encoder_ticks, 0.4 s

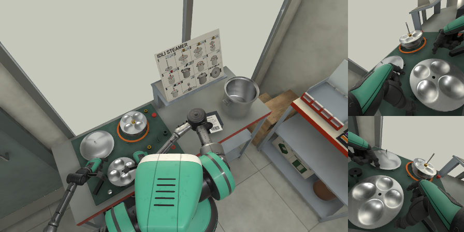R joints 93 24 -100 131 39 -93 126, 369 47 72, 6 25 -97, 98 -20 1, 61, tips 15 -5 124, 15 98 126, 6 43 74, -10 40 66, -22 39 59. L joints 72 84 -76 125 88 -42 12, 429 203 72, -12 -23 -96, -86 51 -2, 61, tips 15 5 125, 15 -98 125, 7 -43 74, -10 -40 66, -21 -39 59. Torso joints 229. Base. Camera -116 91 1252, 46 -28 -84, -52 -86 0
3107,2319,906,3542,2494,995,3486,61,15,-5,124,15,98,126,6,43,74,-10,40,66,-22,39,59,2871,2999,1179,3470,3051,1573,2188,61,15,5,125,15,-98,125,7,-43,74,-10,-40,66,-21,-39,59,229,0,0,2048

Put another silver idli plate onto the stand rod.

3082,2331,869,3537,2435,1029,3484,61,16,-5,125,15,98,126,6,44,73,-10,40,65,-21,40,59,2842,2989,1161,3468,3010,1608,2202,61,15,4,125,15,-98,125,7,-44,74,-10,-40,66,-21,-39,59,229,0,0,2048
